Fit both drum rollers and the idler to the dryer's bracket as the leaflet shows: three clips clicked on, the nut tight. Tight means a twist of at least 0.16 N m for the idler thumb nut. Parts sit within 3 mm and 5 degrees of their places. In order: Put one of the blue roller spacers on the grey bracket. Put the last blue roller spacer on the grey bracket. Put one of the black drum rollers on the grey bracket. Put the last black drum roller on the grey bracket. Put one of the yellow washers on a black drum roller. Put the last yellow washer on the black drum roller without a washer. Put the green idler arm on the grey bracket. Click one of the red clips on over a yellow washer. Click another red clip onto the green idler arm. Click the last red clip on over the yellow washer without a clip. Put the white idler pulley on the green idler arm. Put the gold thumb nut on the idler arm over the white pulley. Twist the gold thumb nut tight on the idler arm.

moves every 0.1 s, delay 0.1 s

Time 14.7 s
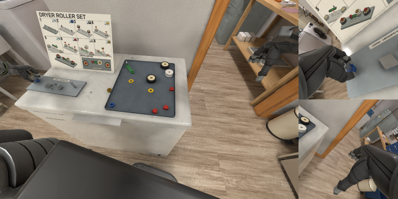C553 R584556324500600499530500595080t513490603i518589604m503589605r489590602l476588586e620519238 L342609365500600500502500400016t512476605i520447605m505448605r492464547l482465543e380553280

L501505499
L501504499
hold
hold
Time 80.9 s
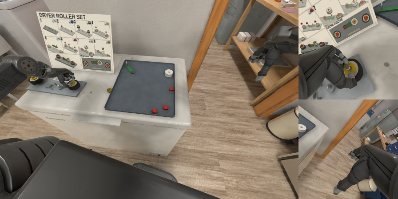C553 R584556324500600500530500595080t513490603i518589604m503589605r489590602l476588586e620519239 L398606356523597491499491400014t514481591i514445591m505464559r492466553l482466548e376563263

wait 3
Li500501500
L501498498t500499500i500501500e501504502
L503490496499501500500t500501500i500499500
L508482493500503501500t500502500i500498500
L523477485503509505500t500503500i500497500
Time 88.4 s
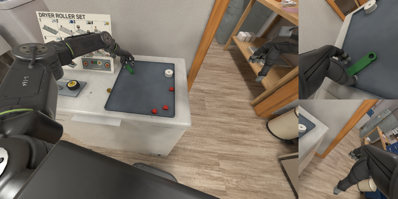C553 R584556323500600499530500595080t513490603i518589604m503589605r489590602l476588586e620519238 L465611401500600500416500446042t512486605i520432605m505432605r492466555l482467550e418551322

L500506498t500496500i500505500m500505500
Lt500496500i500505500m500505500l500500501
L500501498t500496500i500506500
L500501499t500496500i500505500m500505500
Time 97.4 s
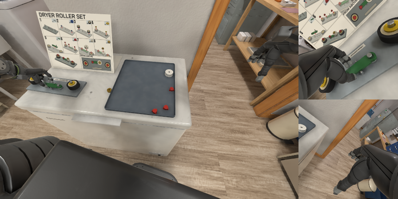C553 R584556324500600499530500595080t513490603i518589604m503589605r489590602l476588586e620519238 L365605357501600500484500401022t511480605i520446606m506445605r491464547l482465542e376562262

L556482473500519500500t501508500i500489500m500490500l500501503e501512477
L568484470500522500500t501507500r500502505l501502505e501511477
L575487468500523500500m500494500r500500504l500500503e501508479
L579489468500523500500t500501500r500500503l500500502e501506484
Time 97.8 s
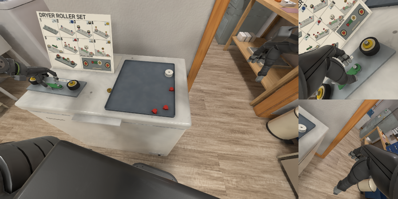C553 R584556324500600499530500595080t513490603i518589604m503589605r489590602l476588586e620519238 L380599350500600500467500406037t512486605i520436606m506437605r491465550l482466545e376566255

L580491469499523499500r500500502l500500501e501504490
L581493469499523499500l500500501e501502497
L582494471499523499500r500500502l500500501e500499504
L582495472499523499500l501500501e499495511
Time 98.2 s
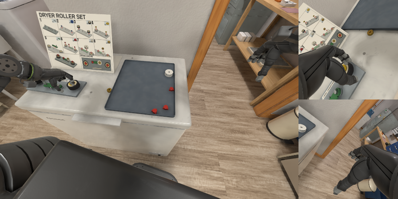C553 R584556324500600499530500595080t513490603i518589604m503589605r489590602l476588586e620519239 L405596341499600500445500417040t513487605i520434606m506435605r491465553l481467548e376567251

L582497474499524499500r500500501l501500501e498490520
L583499475499524499500r500501501e497487527
L583500476500523498500l500500501e500482537
L583502477500523498500e503478547
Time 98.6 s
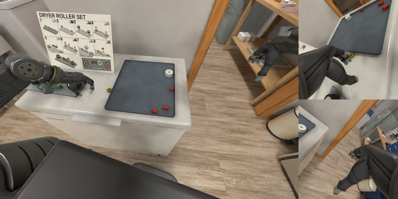C553 R584556324500600499530500595080t513490603i518589604m503589605r489590602l476588586e620519239 L431595333499600500425499434040t513487605i520434606m506435605r491466555l482467549e376565256

L584503478500523499500
L584505479499523499500
L584507481499523499500
L584508483499523499500
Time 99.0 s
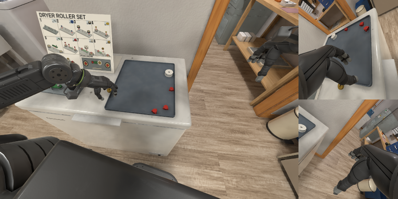C553 R584556324501600499530500595080t513490603i518589604m503589605r489590602l476588586e620519239 L458596326499600500411499454040t513487605i520434606m506435605r491466556l482467550e377556274

L584511484500523498500e551458585
L583513485500523498500e563463582
L576515486500523498500e566472571
L567516487500522499500e566483559
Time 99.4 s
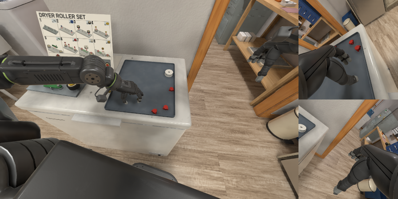C553 R584556324501600499530500595080t513490603i518589604m503589605r489590602l476588586e620519238 L485599322499600500402499478040t513487605i520434606m506435605r491466556l482467550e391542301

L552515490500518498500e554493542
L538514492500514498500
L523509495
L512505497500504499500
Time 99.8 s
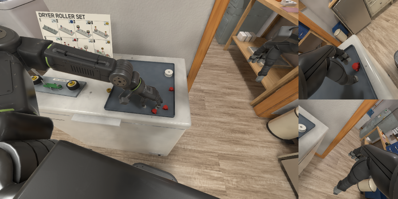C553 R584556323500600499530500595080t513490603i518589604m503589605r489590602l476588586e619519238 L503604318499600500400499500040t513487605i520434606m506435605r491466556l482467550e409537317

hold
hold
hold
hold
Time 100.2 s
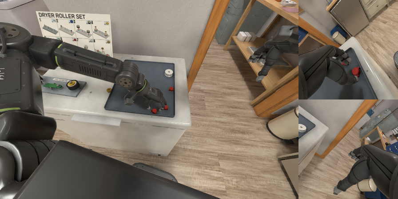C553 R584556323500600499530500595080t513490603i518589604m503589605r489590602l476588586e620519238 L506606318500600500400500503040t513487605i520434606m506435605r491466556l482467550e413538319

hold
L499499499
L498500500
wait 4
L499505498500504500500
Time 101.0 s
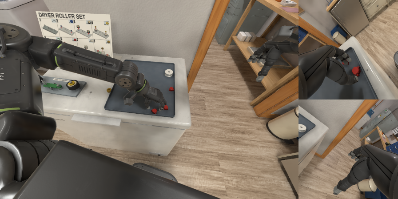C553 R584556323500600499530500595080t513490603i518589604m503589605r489590602l476588586e620519238 L506606318500600500400500503040t513487605i520434606m506435605r491466556l482467550e412538319

L499510498500506500500
L499513498500506500500
L499512499
L499510499
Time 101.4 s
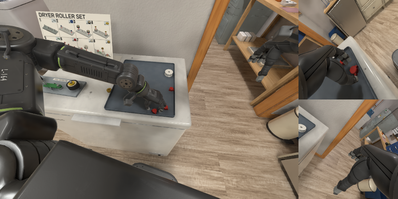C553 R584556323500600499530500595080t513490603i518589604m503589605r489590602l476588586e620519238 L505609318500600499400500508040t513487605i520434606m506435605r491466556l482467550e413539319

L499508499t500496500i500503500m500503500
L499507498t500494500i500506500m500505500
L499505498m500505500
L500504499t500494500i500506500m500505500
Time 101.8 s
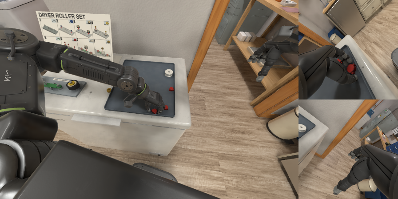C553 R584556323500600500530500595080t513490603i518589604m503589605r489590602l476588586e620519238 L505612318500600499400500509032t513483605i520439606m506438605r491466556l482467550e413541320

L500502499t500494500i500506500m500505500
Lt500494500i500506500m500505500
Lt500493499i500506500m500505500
Lt500498499m499500500
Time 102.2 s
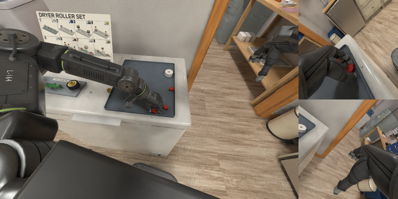C553 R584556324500600500530500595080t513490603i518589604m503589605r489590602l476588586e620519238 L505612318499600499400500509022t513479605i520445606m506444606r491466556l482467550e414541320

Lt501490497i500504498m500503498r500500499
Lt501482495i499507497m500507497r500500497l500500498
Lt502477492i499510496m500510496l501500498
Lt502478493
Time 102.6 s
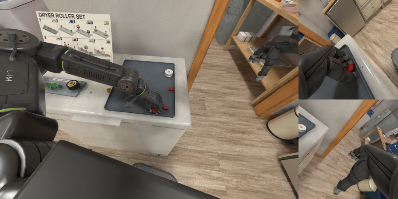C553 R584556324500600499530500595080t513490603i518589604m503589605r489590602l476588586e620519238 L505612318500600499400500509020t512477605i520446605m506444605r491466554l482467549e414541320

Lt502479493r500500498l501500498
L500494499i498510497r500500498
L500482499r500500498l500500498
L490473502500495500500e484487489
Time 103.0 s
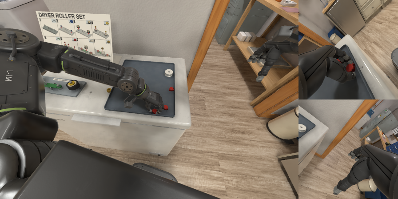C553 R584556324500600499530500595080t513490603i518589604m503589605r489590602l476588586e620519238 L505612318499600499400500509019t512477604i520446605m506444605r492466551l482467546e414541320

L472471507500486500500t503480494r500500498l500500498e468489477
L451474513500478500500e449497461
L434477518500473500500
L422480522500470500500r500499498l500499499
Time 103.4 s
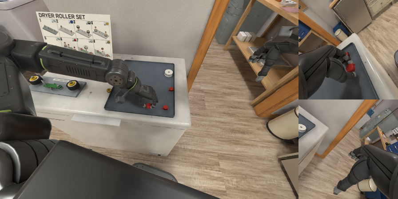C553 R584556323500600499530500595080t513490603i518589604m503589605r489590602l476588586e619519238 L496603321500600500400500494019t513477605i520446605m506444605r492467549l482467544e404538313

L416482523500469500500
L414484523500469500500
L413486523500469501500
L413487523500469501500e474540429
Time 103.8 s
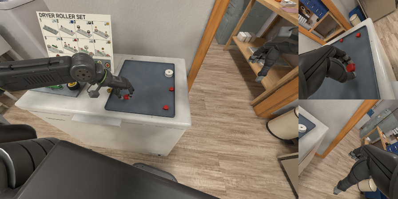C553 R584556324500600499530500595080t513490603i518589604m503589605r489590602l476588586e620519238 L470597329501600500408501460019t513477605i520446605m506444605r492466548l482466544e384547290

L412488523500469501500e484539437
L412488523499469501500
L411489522499469501500
L411489522499469501500e498519465
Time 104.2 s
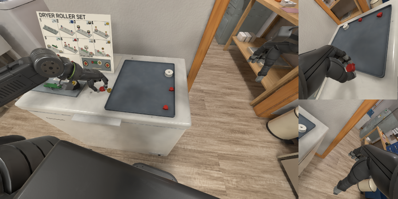C553 R584556324500600499530500595080t513490603i518589604m503589605r489590602l476588586e620519238 L442593337501600500427501432019t513477605i520446605m506444605r492466548l482466544e376560268

L410490522500469502500e500515474
L411492522500469502500
L411493523500469501500e499497489
L410494524500469501500e498491494
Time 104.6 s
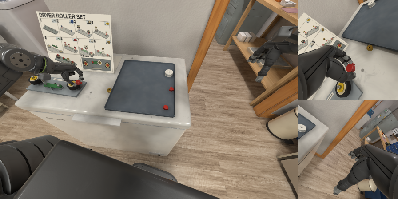C553 R584556324500600499530500595080t513490603i518589604m503589605r489590602l476588586e620519238 L414590344501600500454500411019t513477605i520446605m506444605r492466548l482466544e376565258

L410494525500469501500e498490501
L410495525500469502500e499492509
L410497524500468502500e500493515
L410501524500468502500
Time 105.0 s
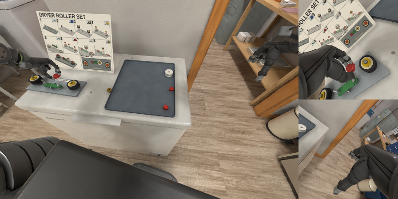C553 R584556324500600500530500595080t513490603i518589604m503589605r489590602l476588586e620519238 L385588353502600499486500401019t513477605i520446605m506444605r492466548l482466544e376562257

L411505524500468502500
L417510522500469502500
L425513520501470502500
L439515516501473502500
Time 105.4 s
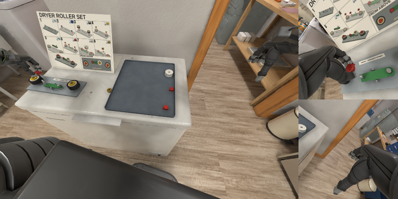C553 R584556324500600500530500595080t513490603i518589604m503589605r489590602l476588586e620519238 L357591361502600499520499402019t513477605i520446605m506444605r492466548l482466544e376559265

L454517511501478502500
L470514506501484502500
Lt503480493r500499499l500499499
hold
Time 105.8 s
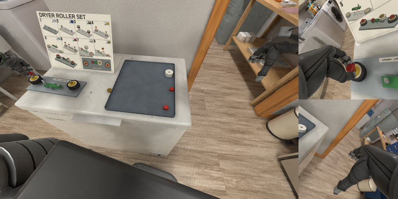C553 R584556324500600499530500595080t513490603i518589604m503589605r489590602l476588586e620519238 L343596364502600500542499409019t513477605i520446605m506444605r492466548l482465544e377555272

hold
hold
L500499499500500501500
L500500499
L501501499
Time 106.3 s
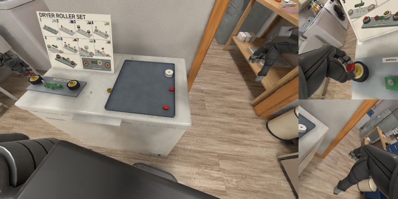C553 R584556324500600499530500595080t513490603i518589604m503589605r489590602l476588586e620519238 L342597365501600500544500410019t514476605i520446605m506444605r492465547l482465543e377554273

L501503499
L502504499
L501504499
L501504499
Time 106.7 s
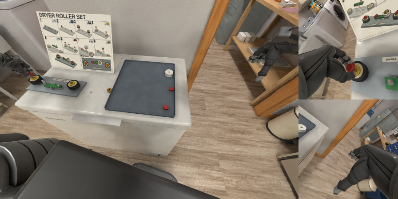C553 R584556324500600499530500595080t513490603i518589604m503589605r489590602l476588586e620519238 L342598365500600500544500410019t514476605i520446605m506444605r492465547l482465543e377554273

L501505499
L501505499
L500505499
L500505499
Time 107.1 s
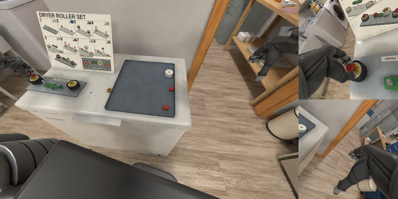C553 R584556324500600499530500595080t513490603i518589604m503589605r489590602l476588586e620519238 L342600365500600500544500410019t514476605i520446605m506444605r492465547l482465543e377554273

L500505499
L501505499
L501505499
L501505499
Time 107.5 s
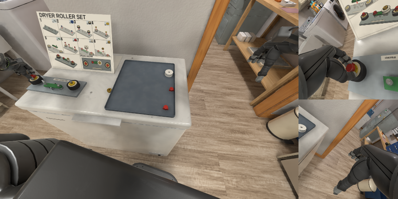C553 R584556324500600500530500595080t513490603i518589604m503589605r489590602l476588586e620519238 L342601365500600500544500410019t514477605i520446605m506445605r492465547l482465543e377554274

hold
hold
Lt501482495m499508498r500499500
L500501499t501492498i499505499m500504499
L500491499t501500500i500499500m501500500r500501500
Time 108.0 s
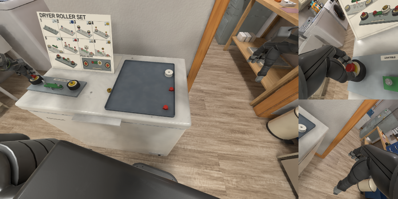C553 R584556324500600500530500595080t513490603i518589604m503589605r489590602l476588586e620519239 L342602365500600501544501410019t513477605i520446605m505445605r492464547l482465543e377554274

L503480498499501500500t501500500r500501500
L520475494500507500500t500500499i500499500m500499500e497506489
L540475489500513500500t500501500i500499500m499499500e496512479
L561481483500519500500t499505500i500494500m499494500r500500502l500501501e495515472
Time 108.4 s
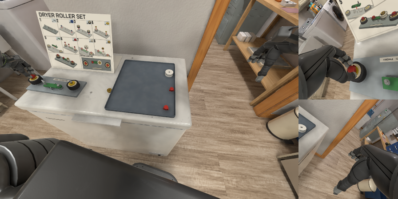C553 R584556324501600499530500595080t513490603i518589604m503589605r489590602l476588586e620519238 L345597364500600500541500409021t514478604i520445605m506444605r492465547l482465543e377555272

L574487481500521500500t499509500i500490500m500490500r500501503l501502504e496514471
L582491480500523499500m500493500r500501506l500501503e498514473
L586494479500523499500l500501505e499512478
L588496478499524499500l500501503e499507482
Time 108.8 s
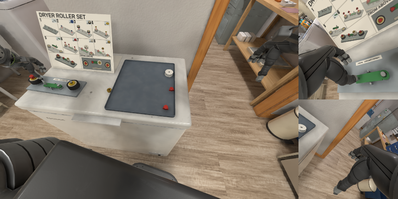C553 R584556324500600499530500595080t513490603i518589604m503589605r489590602l476588586e620519238 L368593359499600500519501402038t513486604i520435605m505435605r492466552l482466546e376560263

L589498478499523499500r500500503l501501503e500506489
L589499478499523499500r500500502
L588500477499523499500
L587501477499524499500l500500501e500499505
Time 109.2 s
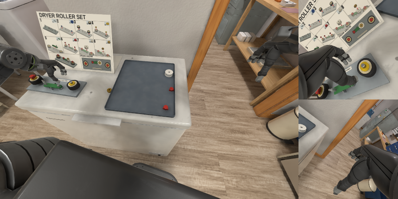C553 R584556324500600499530500595080t513490603i518589604m503589605r489590602l476588586e620519238 L396592353499600500494500400040t513487604i520435605m505435605r492466555l482467549e375562258

L586502477499524498500
L587504478500524498500
L587505477499524499500
L588506476499523499500
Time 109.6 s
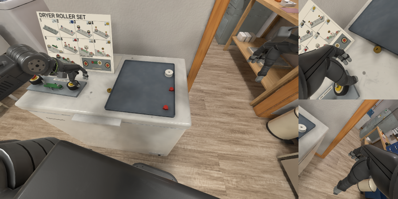C553 R584556324500600499530500595080t513490603i518589604m503589605r489590602l476588586e620519238 L423593346499600500469500405040t513487604i520435605m505435605r492466555l482467550e375561261

L588506476499523499500
L589507476499523498500
L589508476499524498500
L589510477500524499500
